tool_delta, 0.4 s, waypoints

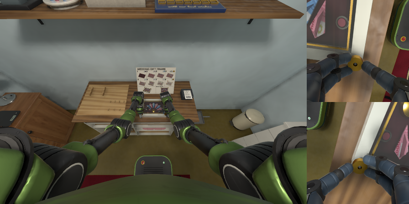R 122 920 428, -1 100 4, -41 -4 91, 16, tips 0 -16 144, 12 17 145, -12 17 146. L -118 921 428, 0 100 4, 3 4 -100, 14, tips 0 14 143, 12 -19 146, -12 -15 146. Base. Head 0 57. Camera 1786, 0 85 53, 100 0 0

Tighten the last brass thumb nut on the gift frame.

R502502499501496621485t500510496i500493498m500490497 L498497498500504621486t500494499i500513496m500507498 B500500500
